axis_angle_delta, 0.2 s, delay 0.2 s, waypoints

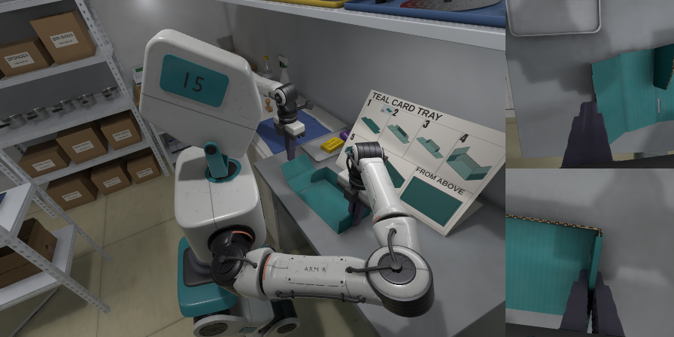R 419 -110 878, 0 0 -100, 28 -96 0, 6. L 325 203 930, 1 -1 -100, 28 -96 1, 0. Base. Camera 101 -528 1538, 7 76 -64, 96 -22 -15

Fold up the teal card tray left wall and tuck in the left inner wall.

right position: 0.0 0.1 -0.3; rotation: 0.83 -0.35 -0.44 0.4; gripper: 0.6
left position: 0.5 -1.6 -0.1; rotation: -0.96 -0.29 -0.02 9.9; gripper: 3.0
base: 0.0 0.0 0.0
